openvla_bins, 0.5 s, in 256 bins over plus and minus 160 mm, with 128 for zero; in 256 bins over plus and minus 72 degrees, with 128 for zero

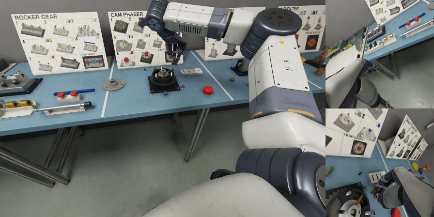R 56 -234 602, 10 71 69, 61 -60 53, 1, tips 15 39 124, 24 54 125, 5 54 125, -10 42 56, -22 42 51. L -522 140 170, 0 70 72, 51 62 -60, 96, tips 15 12 123, 21 -106 124, 4 -106 125, -13 -107 122, -28 -104 102. Base. Head -31 46. Camera 384, 0 -70 -72

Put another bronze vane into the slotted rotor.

67 145 128 123 107 103 0 128 128 128 128 128 128 128 128 128 128 128 128 128 128 128 128 128 128 128 128 128 255 128 128 128 128 128 128 128 128 128 128 128 128 128 128 128 128 128 128 128 128
